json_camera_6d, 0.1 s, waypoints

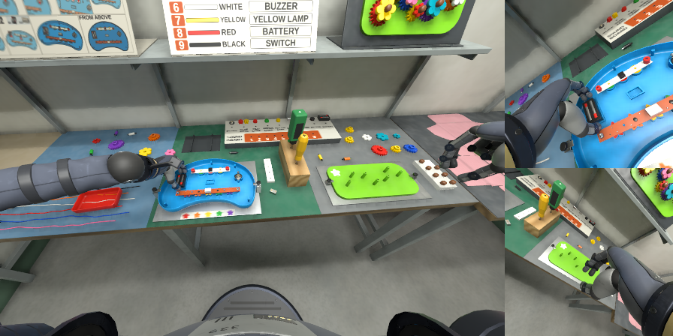R 419 3 354, 0 66 75, -10 -75 65, 19, tips 15 29 124, 24 64 125, 6 63 125, -10 40 66, -21 39 60. L -255 38 613, 13 62 77, 7 77 -63, 58, tips 15 -10 124, 24 -83 125, 7 -84 125, -10 -43 56, -22 -42 51. Base. Head 0 49. Camera 533, 0 -66 -75
{"right": {"position": [0.419, 0.003, 0.354], "rotation": [-0.995, 0.071, -0.063, -0.095, -0.750, 0.655], "gripper": 0.019, "thumb": [0.015, 0.029, 0.124], "index": [0.024, 0.064, 0.125], "middle": [0.006, 0.063, 0.125], "ring": [-0.010, 0.040, 0.066], "little": [-0.021, 0.039, 0.060]}, "left": {"position": [-0.255, 0.038, 0.613], "rotation": [0.989, -0.135, -0.061, 0.066, 0.770, -0.635], "gripper": 0.058, "thumb": [0.015, -0.010, 0.124], "index": [0.024, -0.083, 0.125], "middle": [0.007, -0.084, 0.125], "ring": [-0.010, -0.043, 0.056], "little": [-0.022, -0.042, 0.051]}, "base": [0.000, 0.000, 0.000], "head": [0.000, 0.851]}

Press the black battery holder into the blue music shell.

{"right": {"position": [0.418, 0.002, 0.355], "rotation": [-0.995, 0.072, -0.063, -0.095, -0.750, 0.655], "gripper": 0.019, "thumb": [0.015, 0.029, 0.124], "index": [0.024, 0.064, 0.125], "middle": [0.006, 0.063, 0.125], "ring": [-0.010, 0.040, 0.066], "little": [-0.021, 0.039, 0.059]}, "left": {"position": [-0.256, 0.033, 0.609], "rotation": [0.989, -0.137, -0.060, 0.068, 0.768, -0.636], "gripper": 0.059, "thumb": [0.015, -0.011, 0.124], "index": [0.024, -0.083, 0.125], "middle": [0.007, -0.087, 0.125], "ring": [-0.010, -0.043, 0.057], "little": [-0.022, -0.042, 0.051]}, "base": [0.000, 0.000, 0.001], "head": [0.002, 0.848]}
